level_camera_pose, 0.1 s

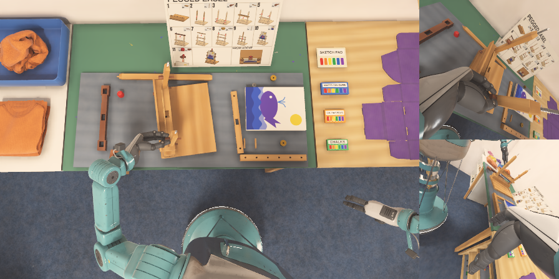R 532 1014 -68, 0 100 0, -86 0 51, 96, tips 15 -12 123, 21 106 124, 4 106 125. L -141 934 164, 95 25 17, 30 -68 -67, 8, tips 15 -36 124, 25 -60 126, 6 -58 125. Base. Camera 1154, 0 98 18, 100 0 0
R633754233500600500414500551096t500500500i500500500m500500500 L465734291595525517530432433008t500500500i500500500m500500500 B500500500

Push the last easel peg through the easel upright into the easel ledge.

L465734291595526517530432433020t500509500i500493499m500492499
